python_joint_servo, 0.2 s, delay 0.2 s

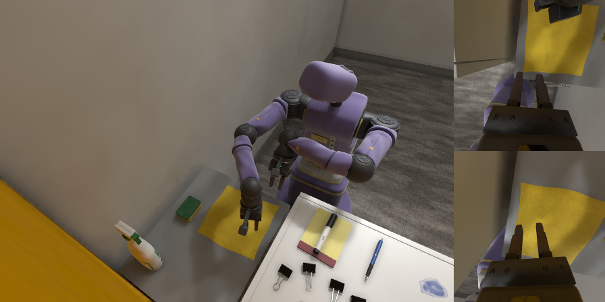R joints 106 24 -91 65 86 -76 19, 542 -93 103, 21 10 -97, 39 -92 -1, 22. L joints 117 1 -88 102 75 -96 101, 392 -77 174, 44 2 -90, 3 -100 -1, 21. Torso joints 108. Camera 894 131 970, -52 -42 -75, -54 84 -9
right.servo_j([1.845, 0.419, -1.590, 1.143, 1.502, -1.324, 0.336])
right.gripper.move(0.022)
left.servo_j([2.039, 0.026, -1.535, 1.772, 1.315, -1.669, 1.755])
left.gripper.move(0.021)
torso.move(0.108)

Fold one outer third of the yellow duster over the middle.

right.servo_j([1.741, 0.311, -1.640, 1.048, 1.262, -1.028, 0.583])
left.servo_j([1.847, -0.010, -1.717, 1.765, 1.114, -1.548, 1.856])
torso.move(0.110)
